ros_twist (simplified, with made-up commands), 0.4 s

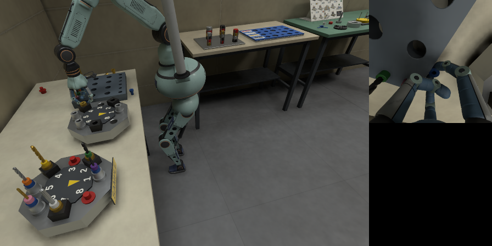R 429 276 897, 0 1 -100, -14 99 1, 29, tips 0 28 103, 17 9 146, -17 9 146. Base. Camera -53 1188 1437, -3 -77 -63, -100 8 -5

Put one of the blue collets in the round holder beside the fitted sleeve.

twist: {linear: {x: -0.012, y: 0.057, z: 0.165}, angular: {x: 0.00, y: 0.00, z: 0.00}}
gripper: {position: 0.013}
thumb: {thumb_x: 0.000, thumb_y: 0.000, thumb_z: 0.000}
index: {index_x: 0.000, index_y: 0.000, index_z: 0.000}
middle: {middle_x: 0.000, middle_y: 0.000, middle_z: 0.000}
cmd_vel: {linear: {x: 0.000, y: 0.000}, angular: {z: 0.000}}
